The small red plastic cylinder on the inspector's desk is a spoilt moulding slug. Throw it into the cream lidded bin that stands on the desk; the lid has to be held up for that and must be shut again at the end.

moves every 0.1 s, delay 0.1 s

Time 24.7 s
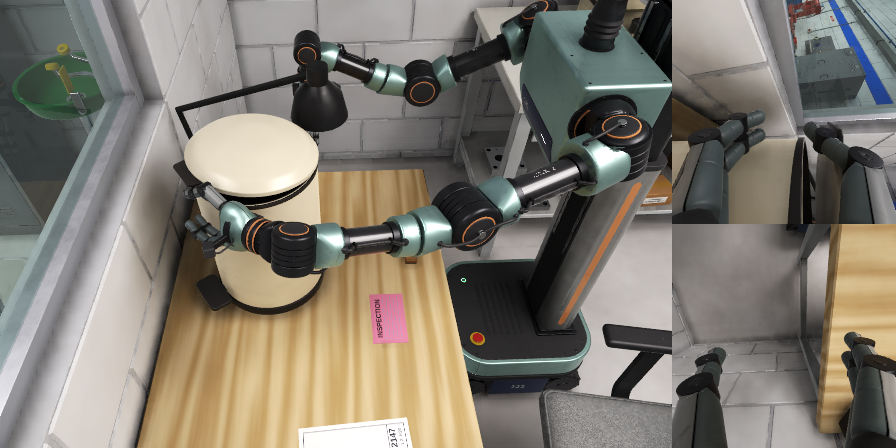C547 R482718553500600500501500400126t500425646i512574647m488574647e558686555 L435662415420517557497403525042t500531645i512471647m488471647e557662408

L503515502
L504515496502500499500t500501500
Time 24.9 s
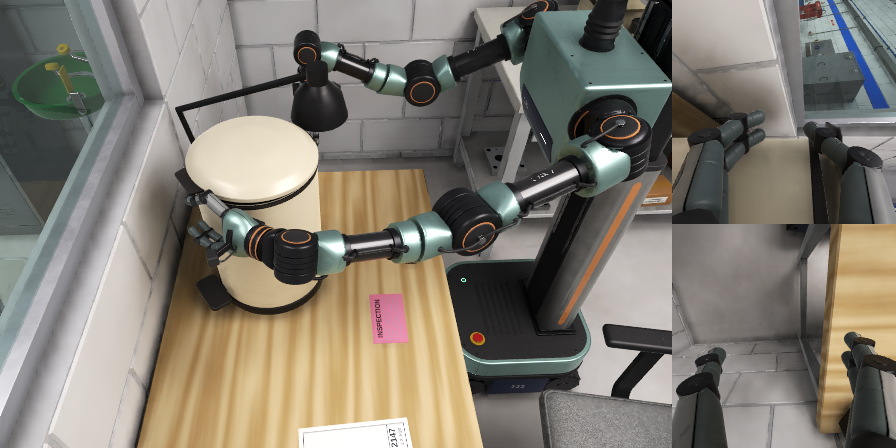C547 R482717553500600500501500400126t500425646i512574647m488574647e558686555 L435666415419516557495402521042t500531646i512471647m488471647e557665408

L505513488500499500500
L509506475496499501500t500499500
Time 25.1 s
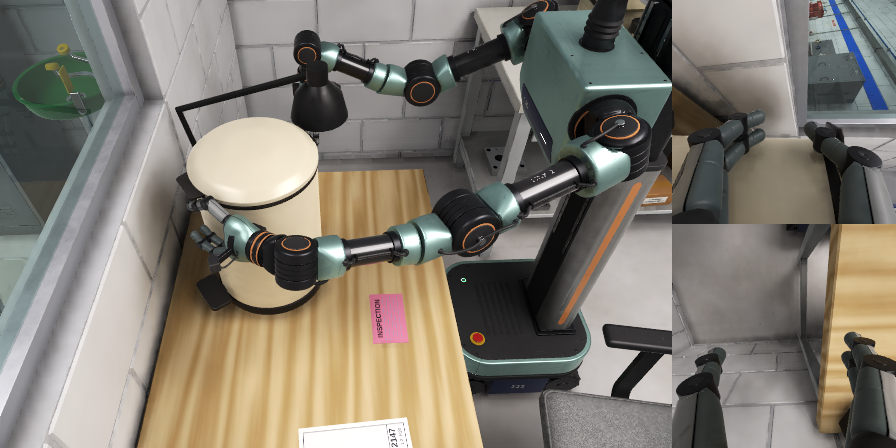C547 R482718554500600500501500400126t500425646i512574647m488574647e558686555 L435671414419516557494402519043t500531646i512471647m488471647e558665407

L513498466492498502500
L518491462488497502500
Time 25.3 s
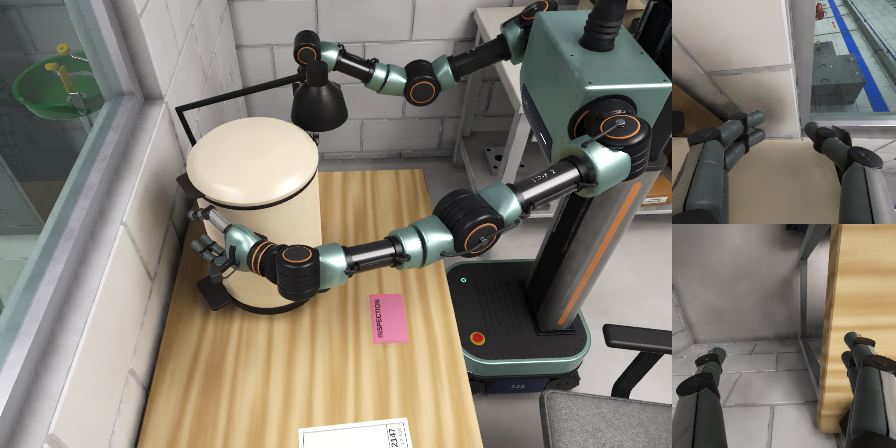C547 R482718554500600500501500400126t500425646i512574647m488574647e558686555 L436672410419517556495402521043t500532646i512471647m488471647e558664406

L522489464484497503500
L523487465482497503500
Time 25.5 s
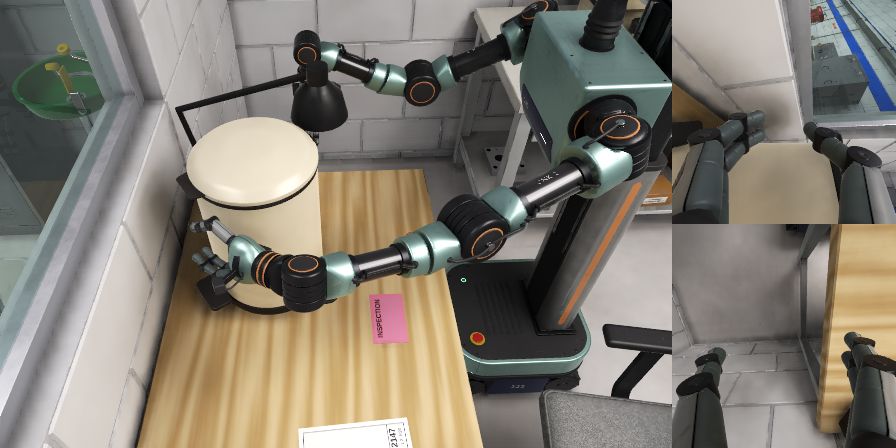C547 R482718553500600500501500400126t500425646i512574647m488574647e558686555 L438671401418519553496404529042t500530646i512471647m488471647e560666402

L522487466482496503500
L522487465481496504500
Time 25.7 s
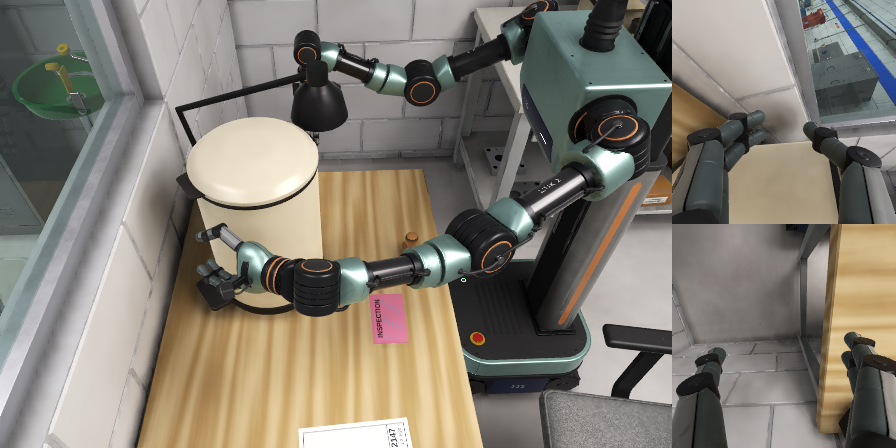C547 R482717553500600500501500400126t500425646i512574647m488574647e558686555 L443668394416524549498409541042t500530646i512471647m488471647e563670398

L521488467482497504500
L518489471485497503500
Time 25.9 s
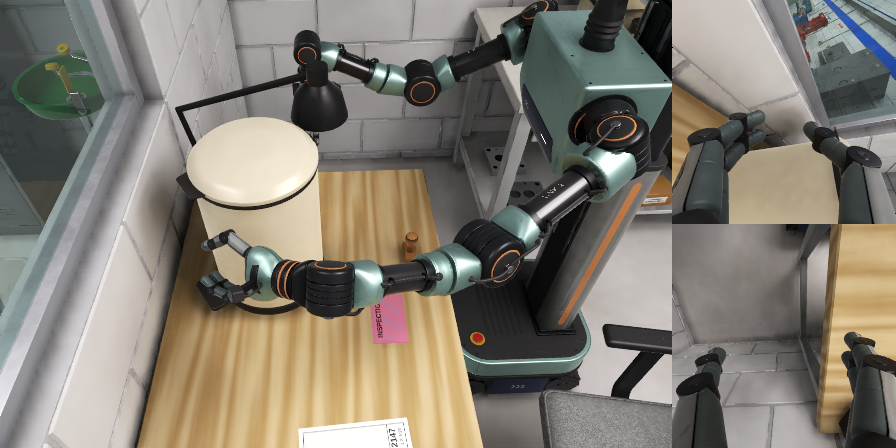C547 R482718553500600500501500400126t500425646i512574647m488574647e558686555 L447666386414528542499415552042t500530646i512471647m488471647e567672394

L514491479489498502500
L508494489494499501500
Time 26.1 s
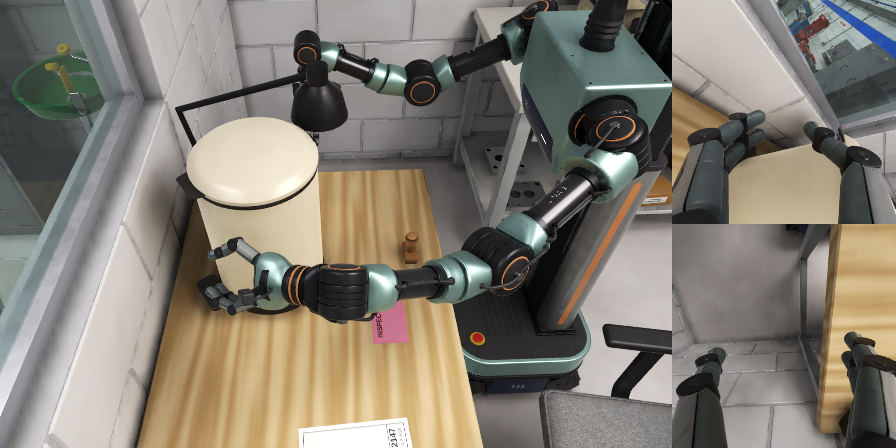C547 R482717553500600500501500400126t500425646i512574647m488574647e558686555 L450664379412530537499421562042t500530646i512471647m488471647e569673391

L504497497497499501500
hold
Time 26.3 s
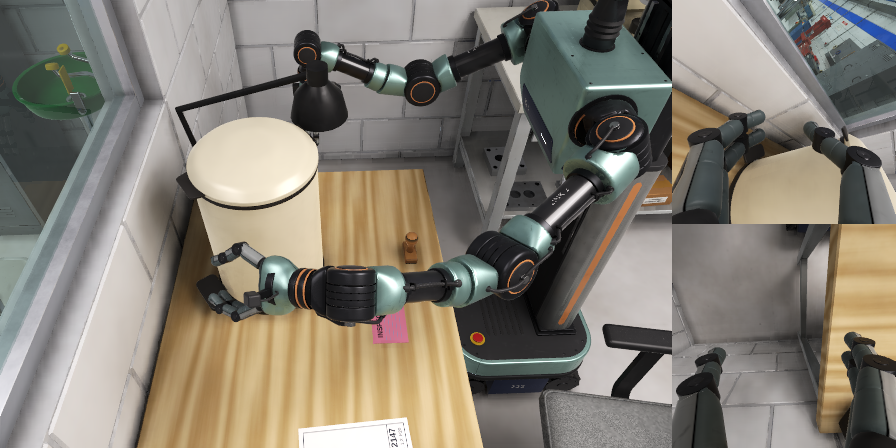C547 R482717553500600500501500400126t500425646i512574647m488574647e558686555 L452663376412531535499425566042t500530646i512471647m488471647e570673389

hold
hold
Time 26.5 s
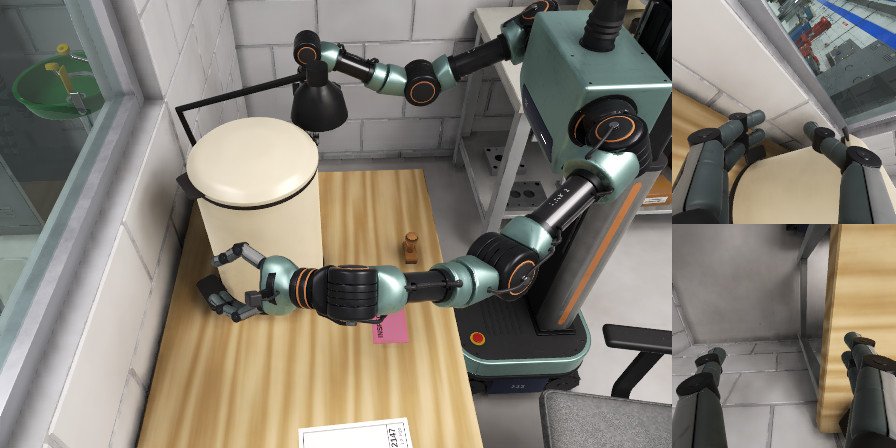C547 R482717553500600500501500400126t500425646i512574647m488574647e557686555 L452663376411531534499425566042t500530646i512471647m488471647e571674389

hold
L501498501
L500498501
hold
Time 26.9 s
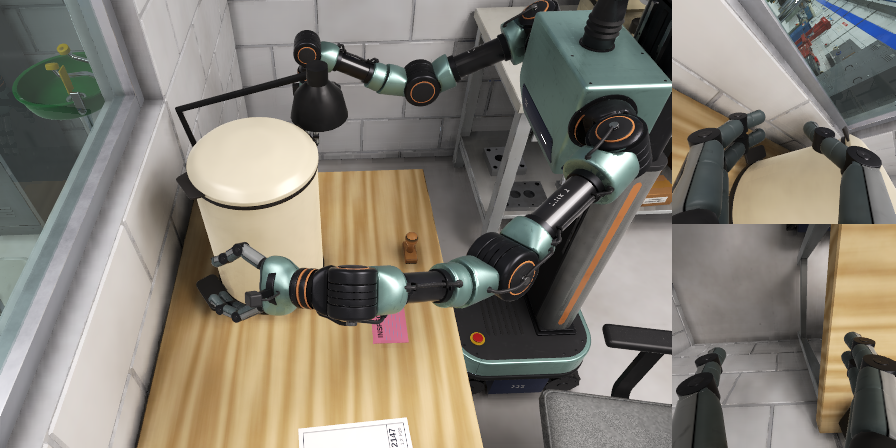C547 R482717553500600500501500400126t500425646i512574647m488574647e557686555 L452663376411531534499425566042t500530646i512471647m488471647e571674389

L501499502
hold
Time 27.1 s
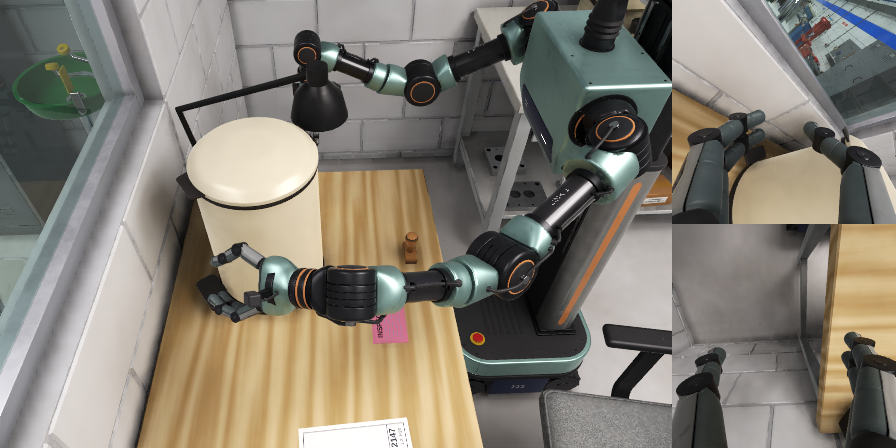C547 R482717553500600500501500400126t500425646i512574647m488574647e558686555 L452663376411531534499425566042t500530646i512471647m488471647e570673389

hold
hold
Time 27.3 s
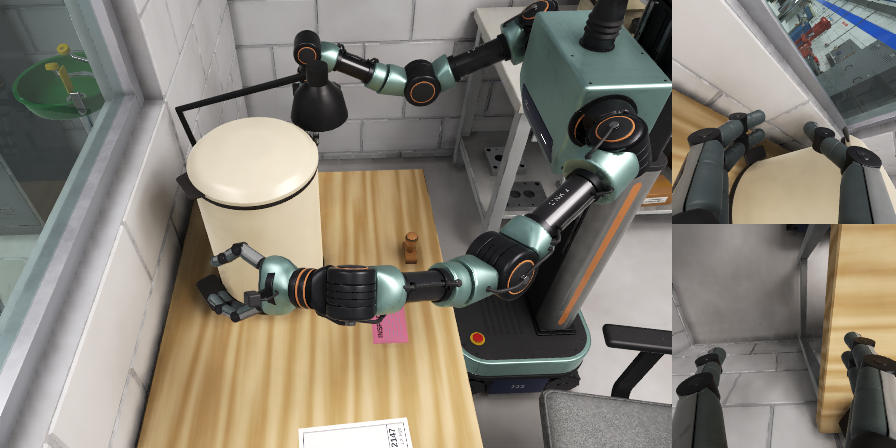C547 R482717553500600500501500400126t500425646i512574647m488574647e558686555 L452663376411531534499425566042t500530646i512471647m488471647e570673389

hold
hold
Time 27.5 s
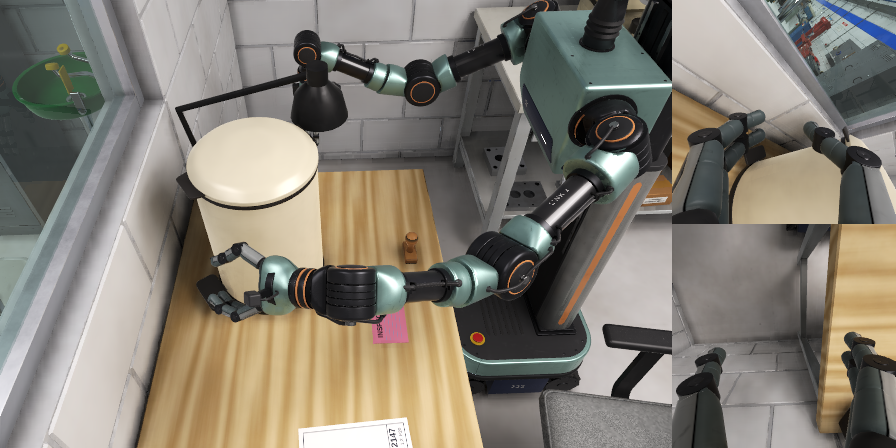C547 R482717553500600500501500400126t500425646i512574647m488574647e558686555 L452663376411531534499425566042t500530646i512471647m488471647e570673389

hold
hold
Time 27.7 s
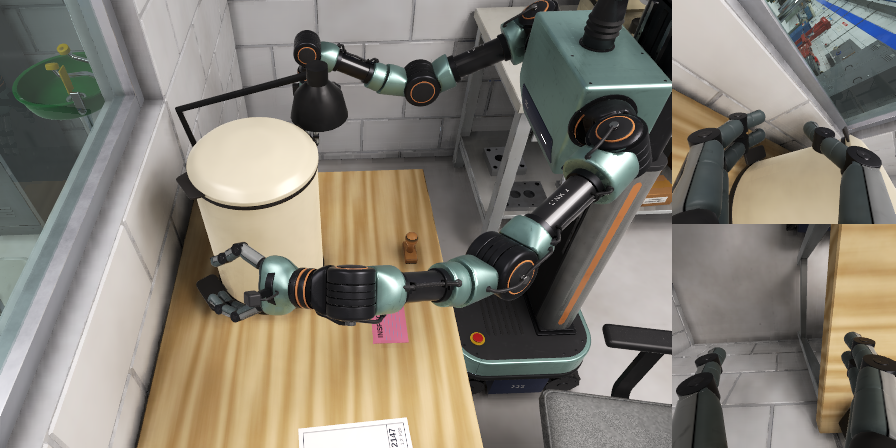C547 R482718553500600500501500400126t500425646i512574647m488574647e558686555 L452663376411531534499425566042t500530646i512471647m488471647e570673389

done
